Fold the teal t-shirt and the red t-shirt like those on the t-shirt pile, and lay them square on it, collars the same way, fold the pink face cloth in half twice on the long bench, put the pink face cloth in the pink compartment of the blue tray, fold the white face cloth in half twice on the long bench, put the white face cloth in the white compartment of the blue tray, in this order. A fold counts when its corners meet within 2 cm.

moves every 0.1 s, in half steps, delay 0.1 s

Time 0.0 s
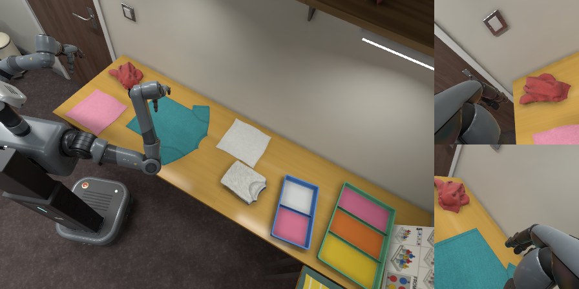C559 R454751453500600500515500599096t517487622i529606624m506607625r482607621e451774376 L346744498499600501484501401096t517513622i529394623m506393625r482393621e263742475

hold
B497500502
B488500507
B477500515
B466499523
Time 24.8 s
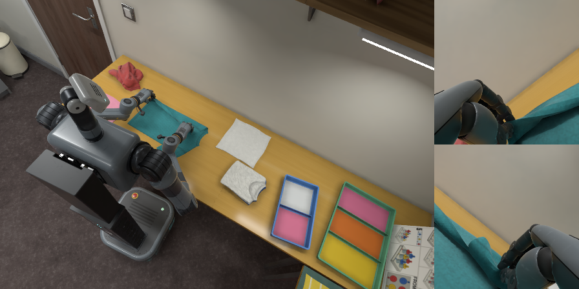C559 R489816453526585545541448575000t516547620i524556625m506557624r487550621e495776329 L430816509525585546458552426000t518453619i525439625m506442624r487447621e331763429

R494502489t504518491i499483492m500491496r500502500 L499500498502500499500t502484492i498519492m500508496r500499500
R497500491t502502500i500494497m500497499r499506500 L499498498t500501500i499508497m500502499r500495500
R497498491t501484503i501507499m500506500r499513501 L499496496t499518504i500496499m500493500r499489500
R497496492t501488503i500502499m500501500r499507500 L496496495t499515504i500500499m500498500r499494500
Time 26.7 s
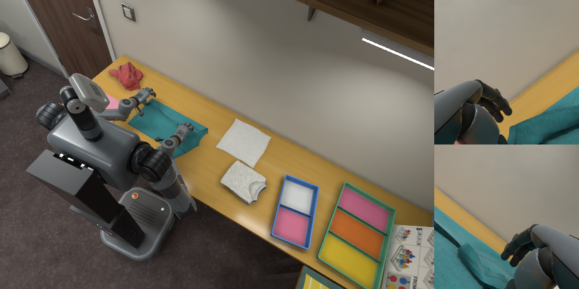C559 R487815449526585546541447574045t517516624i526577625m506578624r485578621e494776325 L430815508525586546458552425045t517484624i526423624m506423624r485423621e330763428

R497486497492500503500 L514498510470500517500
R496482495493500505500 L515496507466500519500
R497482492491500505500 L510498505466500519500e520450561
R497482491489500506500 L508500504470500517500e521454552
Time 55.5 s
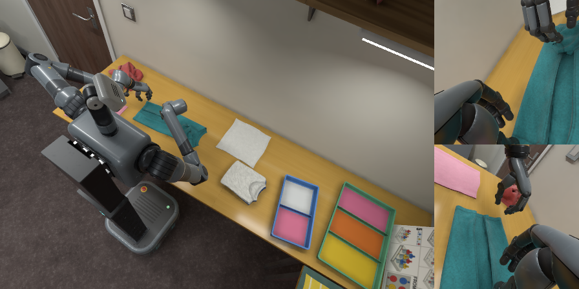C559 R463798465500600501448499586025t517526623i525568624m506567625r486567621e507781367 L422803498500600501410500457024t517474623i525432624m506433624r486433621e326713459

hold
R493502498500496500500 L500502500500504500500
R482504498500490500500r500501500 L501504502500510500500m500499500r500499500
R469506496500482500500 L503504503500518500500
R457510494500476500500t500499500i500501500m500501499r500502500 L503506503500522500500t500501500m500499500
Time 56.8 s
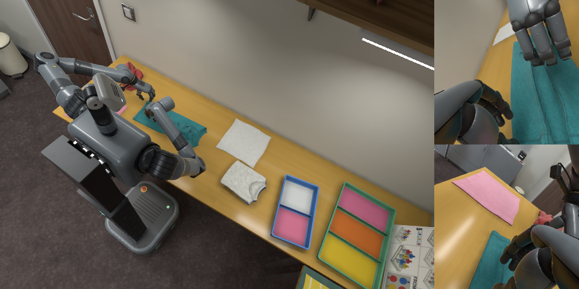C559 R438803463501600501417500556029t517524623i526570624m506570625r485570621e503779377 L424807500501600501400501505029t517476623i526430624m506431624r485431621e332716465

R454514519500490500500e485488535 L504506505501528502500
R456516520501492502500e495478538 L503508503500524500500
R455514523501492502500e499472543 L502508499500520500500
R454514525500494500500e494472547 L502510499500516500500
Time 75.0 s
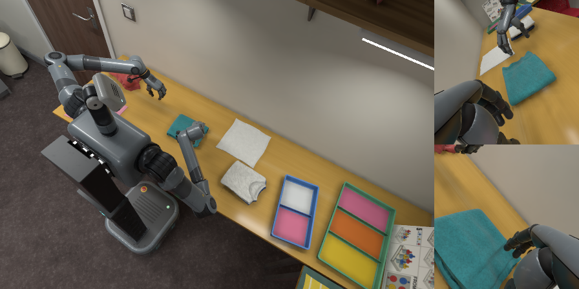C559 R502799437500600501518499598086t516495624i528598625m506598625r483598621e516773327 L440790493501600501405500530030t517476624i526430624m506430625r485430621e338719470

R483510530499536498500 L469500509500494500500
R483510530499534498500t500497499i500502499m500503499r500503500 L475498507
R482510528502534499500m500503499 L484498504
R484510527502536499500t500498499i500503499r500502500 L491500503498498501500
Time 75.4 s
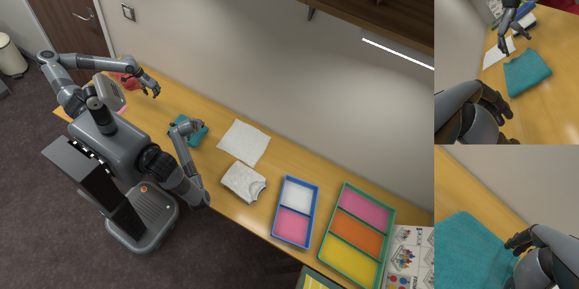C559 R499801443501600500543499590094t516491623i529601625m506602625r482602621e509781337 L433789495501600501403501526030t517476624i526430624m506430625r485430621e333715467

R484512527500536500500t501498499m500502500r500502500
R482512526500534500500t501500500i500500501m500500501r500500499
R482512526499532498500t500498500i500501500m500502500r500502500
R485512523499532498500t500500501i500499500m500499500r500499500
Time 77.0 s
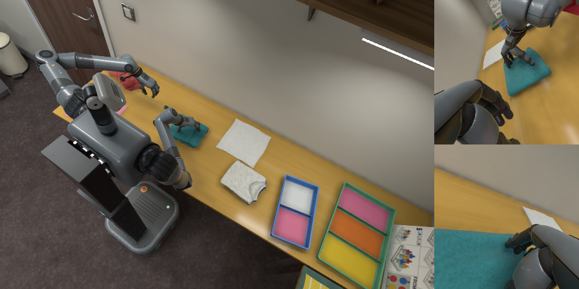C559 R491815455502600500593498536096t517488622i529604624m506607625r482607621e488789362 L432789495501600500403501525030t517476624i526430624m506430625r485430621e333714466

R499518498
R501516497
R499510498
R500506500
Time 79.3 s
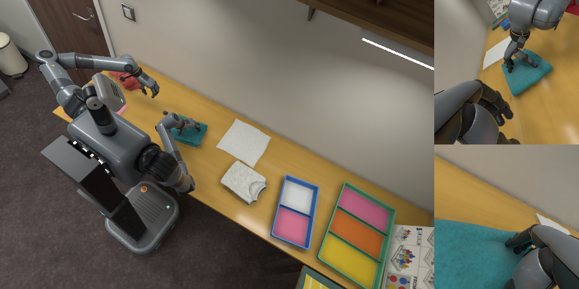C559 R491819456502600500583498555096t518487621i529605624m506607624r482607621e492789357 L432789495501600500403501525030t517476624i526430624m506430625r485430621e333714466

R500504500500464500500t499502501e538490475
R500504500500466500500t499504501
R500504500501470502500
R500506500499472503500t499504501
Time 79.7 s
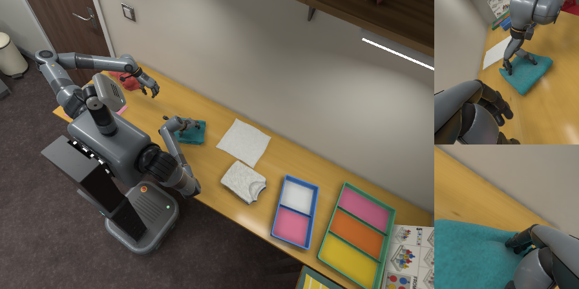C559 R491819455502600501567498574096t517489622i529605624m506607624r482607621e499787352 L432789495501600500403501525030t517476624i526430624m506430625r485430621e333714466

R502504499498478501500
R502504499500486500500t500503501i500504498
R500504500500492500500t500503501m500500501
hold
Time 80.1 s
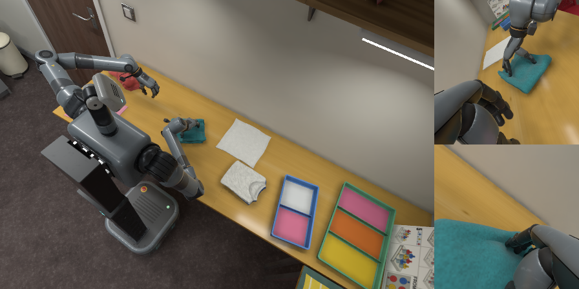C559 R491819456502600501557498582096t517491622i529605624m506607624r482607621e503785349 L432789495501600500403501525030t517476624i526430624m506430625r485430621e333714466

hold
Rt499502500i501505498m500499500
Rt499501500
Ri500504498
Rt499501500i500503498
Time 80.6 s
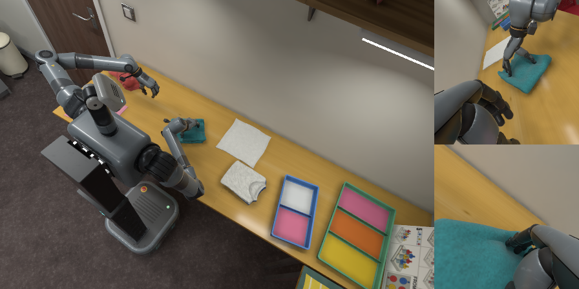C559 R491819455502600501556498583096t517491622i529607623m506607625r482607621e503785349 L432789495501600500403501525030t517476624i526430624m506430625r485430621e333714466

hold
hold
hold
Rm500499500
hold
Ri500504498
Ri501505497
hold
hold
hold
Rm500498500
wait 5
Rm500499501
hold
Rt500501500
R500506500501498502500
R501506497501488502500
R501504497500476500500
R501506497500470500500t499501500
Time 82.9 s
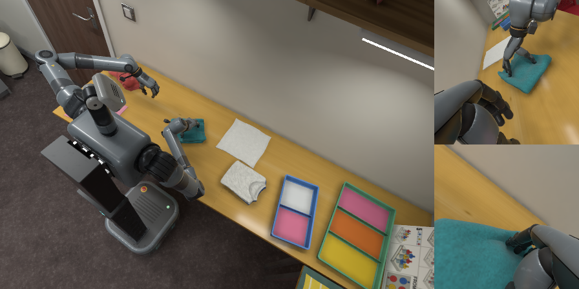C559 R491819455501600502553498585096t518491622i529608623m506607625r482607621e504785348 L432789495501600500403501525030t517476624i526430624m506430625r485430621e333714466

R501506497498468501500
R501504496498468501500
R501504496500468500500m500498500e536478487
R501504496500468500500
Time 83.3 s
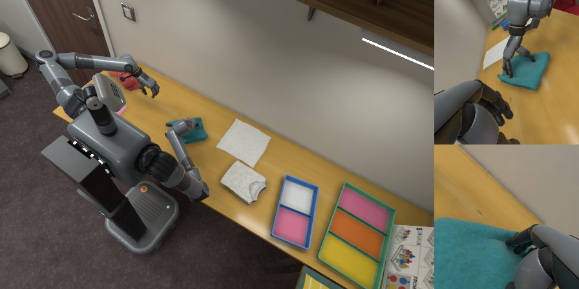C559 R491819455502600501534498594096t518492622i529608623m506607625r482607621e510781346 L432789495501600500403501525030t517476624i526430624m506430625r485430621e333714466

R501504496501468502500
R501504496499468503500
R500504494498468501500
R500506494500466500500i500503498
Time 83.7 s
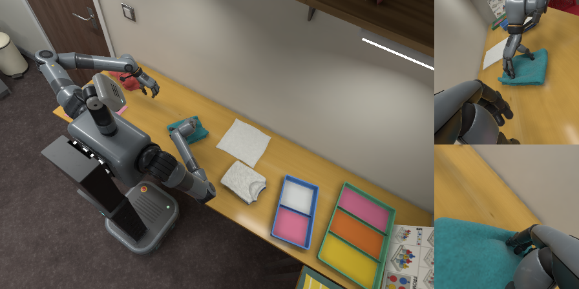C559 R491819454501600502512498599096t518491622i529608623m506606624r482607621e517777344 L432789495501600500403501525030t517476624i526430624m506430625r485430621e333714466

R501506496500466500500t498501500
R501504496500468500500m500499501
R501504496499468503500
R501504496499468503500t499501500
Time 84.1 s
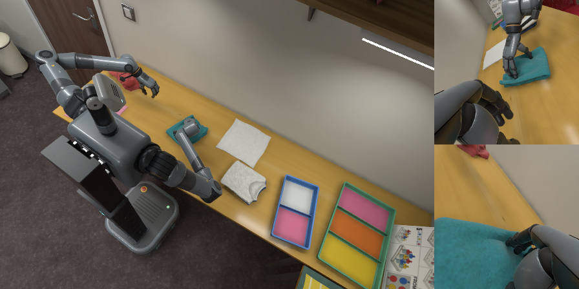C559 R491819454501600502488498599096t517492622i529607623m506606625r482607621e523771344 L432789495501600500403501525030t517476624i526430624m506430625r485430621e333714466

R501506496500468500500
R501506496500468500500
R501504496498468501500
R502506495498468501500m500499500
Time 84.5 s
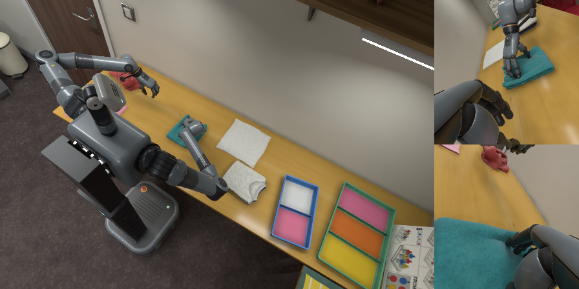C559 R491819453500600503466498594096t517492622i529607623m506606625r482607621e529765345 L432789495501600500403501525030t517476624i526430624m506430625r485430621e333714466

R502504495498468501500t500500501
R502504495498468501500t501500500m500500499
R499506496498468501500i500504498
R499504496498468501500
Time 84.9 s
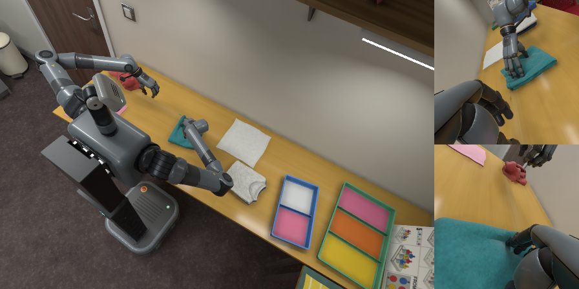C559 R492819452500600502445498584096t517492622i529607623m506607624r482607621e534758348 L432789495501600500403501525030t517476624i526430624m506430625r485430621e333714466

R501504496500466500500t499501501m500500501
R501504496500466500500
R501504496498468501500i500504497
R501504496498468501500t498501499
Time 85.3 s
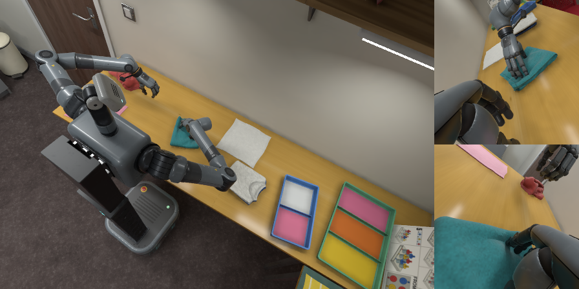C559 R491819452500600502427498569096t518492623i529607623m506607624r482607621e536753353 L432789495501600500403501525030t517476624i526430624m506430625r485430621e333714466

R501506496498468501500t498500499
R501506496500468500500m500499500
R501504496500468500500
R501504496498466501500
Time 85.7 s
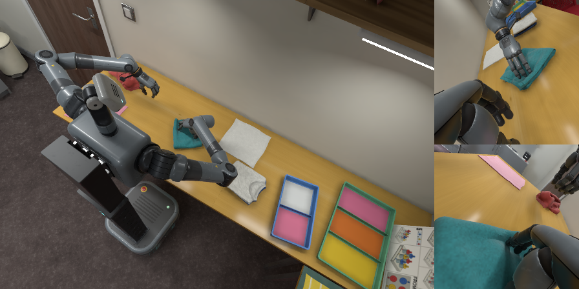C559 R492819451499600502414498551096t517492622i529608623m506607625r482607621e537752357 L432789495501600500403501525030t517476624i526430624m506430625r485430621e333714466

R501504497498466501500
R501504497498468501500e498494529
R501504497500468500500
R501504496500468500500m500499501
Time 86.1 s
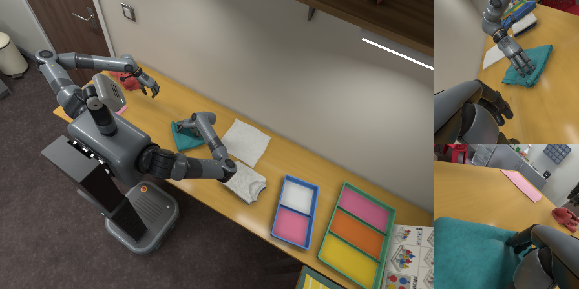C559 R492819451498600501404498529096t517492622i529608623m506607624r482607621e537751362 L432789495501600500403501525030t517476624i526430624m506430625r485430621e333714466

R501504496498468501500
R501504497498468501500
R501504497499468498500m500498500
R501504496499466498500
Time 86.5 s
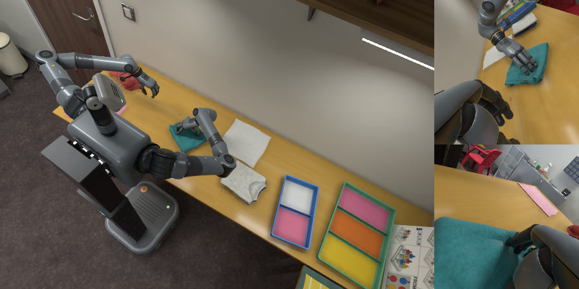C559 R492819450498600501400498507096t517492622i529608623m506607625r482607621e536751368 L432789495501600500403501525030t517476624i526430624m506430625r485430621e333714466

R501504496500466500500
R501504496500468500500
R501504496500468500500t500501500
R499504496497478499500
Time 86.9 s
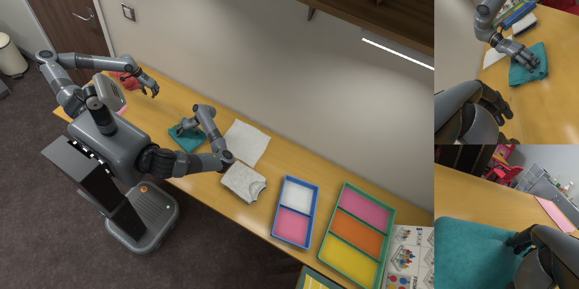C559 R492819449498600501401498484096t517492622i529608623m506606625r482607621e534750373 L432789495501600500403501525030t517476624i526430624m506430625r485430621e333714466

Rm500500501
hold
R500504500500498500500m500501500
hold
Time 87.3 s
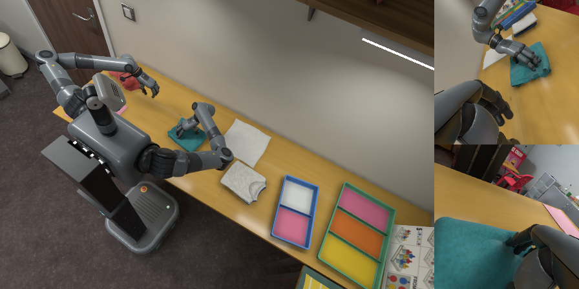C559 R492819449498600500403498475096t517492622i529608623m506606625r482607621e533750375 L432789495501600500403501525030t517476624i526430624m506430625r485430621e333714466

hold
hold
R499504498
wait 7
Ri500503498m500501500
hold
Rt499500500
hold
hold
hold
Ri500504498
hold
hold
hold
Ri500504497
hold
hold
hold
Rt500501500
hold
Rm500499500
Ri501505497m500499500
Ri501505497
Ri500504497m500500501
Rm500500501
hold
Rm500500499
R500500500
R500492500
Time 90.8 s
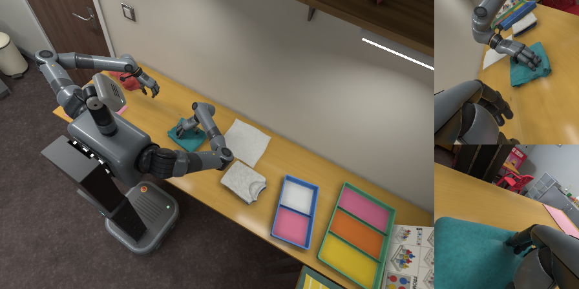C559 R492819449498600500403498474096t518492622i529608623m506607625r482607621e533750375 L432789495501600500403501525030t517476624i526430624m506430625r485430621e333714466

R501480502i500503498
R500466500i500499500
R500458500t499497501i500498501m500500501e512478498
R497458499t499495500e512476498
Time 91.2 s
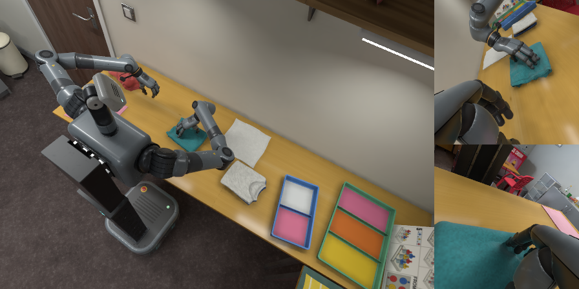C559 R492815449498600500403498474096t517492622i529607623m506607624r482607621e534749375 L432789495501600500403501525030t517476624i526430624m506430625r485430621e333714466

R497462499500502500500t500499500i500499500m500497500r500497500
R494466496500508500500m500497500
R492466495500516500500t500508502i500496501m500495500r500495500
R489466493500524500500i499493501m500495500r500496500
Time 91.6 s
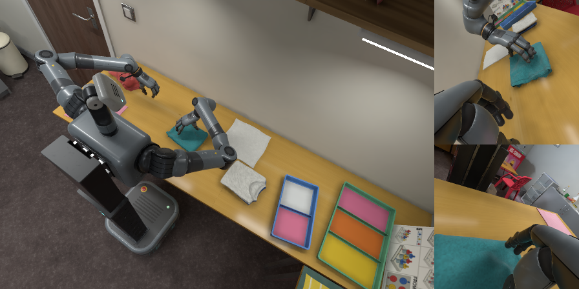C559 R491807449498600500403498476096t517489622i529604624m506605624r482605621e536745374 L432789495501600500403501525030t517476624i526430624m506430625r485430621e333714466

R488466491499530498500t500510501i499488500m500490500r501491500
R488468491499534498500t500509500i499488500m500488500r501489500
R488472491500534500500i499490500m500488500r501489500
R488476491500532500500m500488500r501489500
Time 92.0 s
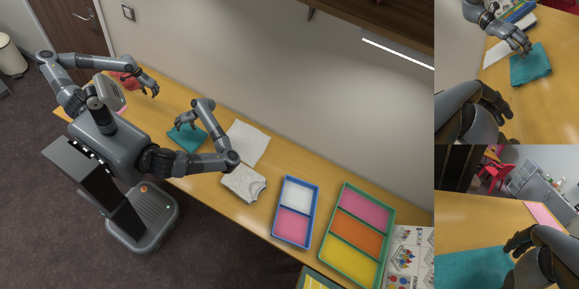C559 R489800447500600500400500497077t517500625i528591625m506594625r483595621e539742367 L432789495501600500403501525030t517476624i526430624m506430625r485430621e333714466

R489480493500526500500t500488498i499492500m500489500r501489500
R492486495500518500500i500496500m500495500r500495500
R494492496500510500500i500496500m500496500r500495500
Rt500505501i500499500m500499500
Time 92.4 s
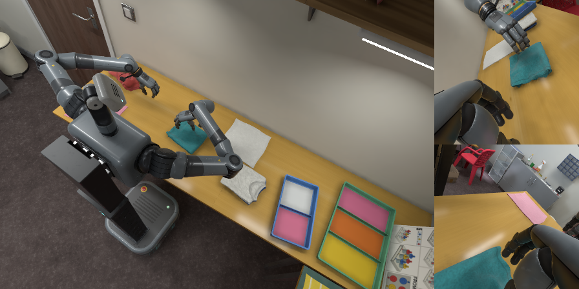C559 R487795446500600500401500517072t517494624i527582625m506581625r484582621e541740362 L432789495501600500403501525030t517476624i526430624m506430625r485430621e333714466

Rt500520502i499493499m500496499
Rt500505500i500497500m500499500
Rt500504499i500499500
R500500500t500504498
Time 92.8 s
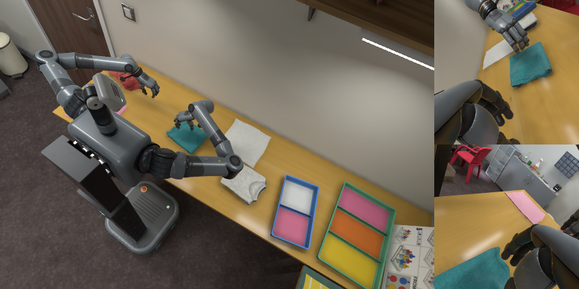C559 R487795445500600500402500519057t517505625i526577624m506579624r484580621e541740361 L432789495501600500403501525030t517476624i526430624m506430625r485430621e333714466

Rt500509499
R500496500t500510500 L500496500
R500484500t500513500i499492499m500496499e502480499 L500484500e500478500
R500468500t500502500i500501500m500499500e502462499 L500468500e500462500
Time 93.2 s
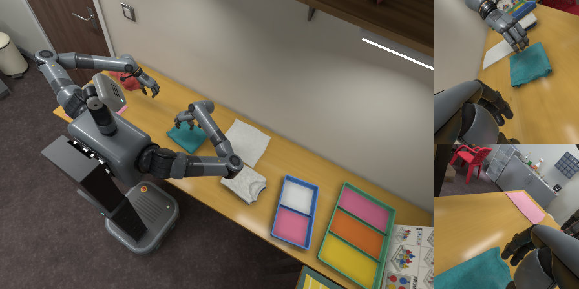C559 R486795445500600500402500519052t517510623i526579625m506579625r484580621e541740361 L432789495501600500403501525030t517476624i526430624m506430625r485430621e333714466

R500454500t500501500i500502500m500501500e502454499 L500452500e500454500
R499450498t500498500e502456499 L499450498e499456498
R499456498e501460497 L500456500e499460498
R500462500e499462498 L500462500e500462500
